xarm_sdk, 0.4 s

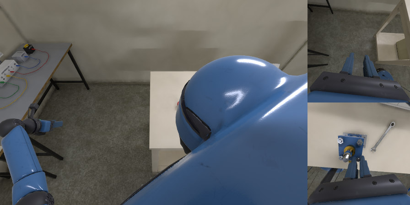R -4 -794 166, 0 1 -100, -53 -85 -1, 12. L 722 10 207, 31 -48 -82, -84 -54 0, 30. Base. Head -48 52. Camera 80 -55 876, 41 -46 -79, -74 -67 0
right.set_servo_cartesian([-4.1, -793.7, 165.7, -179.6, 0.2, -31.9])
right.set_gripper_position(111)
left.set_servo_cartesian([722.1, 9.8, 207.5, 179.8, -34.9, -57.0])
left.set_gripper_position(275)
base.move(0.0, 0.0, 0.0)
head.move(-48.1, 52.0)

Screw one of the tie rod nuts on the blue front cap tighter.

right.set_servo_cartesian([-2.2, -794.4, 166.3, -179.9, 0.2, -50.2])
right.set_gripper_position(1)
left.set_servo_cartesian([722.4, 9.1, 207.3, 179.8, -34.9, -57.0])
head.move(-48.0, 52.0)
